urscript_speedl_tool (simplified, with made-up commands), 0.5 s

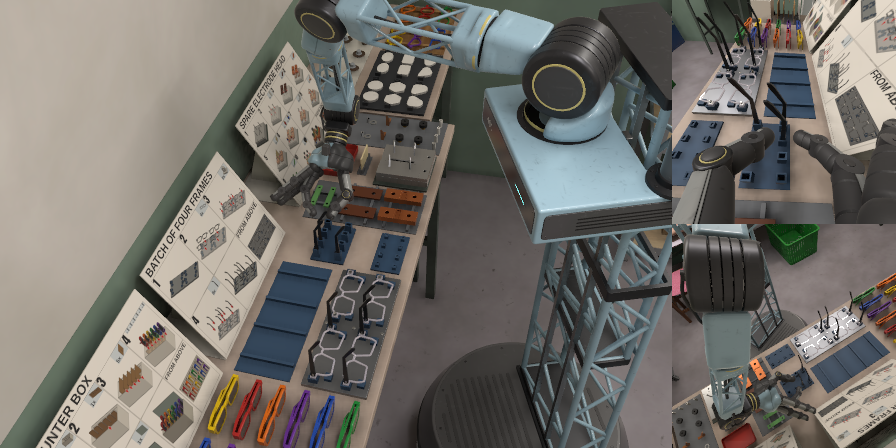R -123 1285 1339, -23 57 -79, -96 1 28, 24, tips 0 -25 176, 30 123 158, 0 23 178, -30 125 157. Camera 1390, -5 71 71, 100 7 0

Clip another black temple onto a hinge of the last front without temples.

speedl(in_tool([-0.023, -0.002, 0.020, 0.00, 0.00, 0.00]), a=5)
rq_move(214)
set_thumb([0.000, 0.000, 0.000])
set_index([0.000, 0.000, 0.000])
set_middle([0.000, 0.000, 0.000])
set_ring([0.000, 0.000, 0.000])
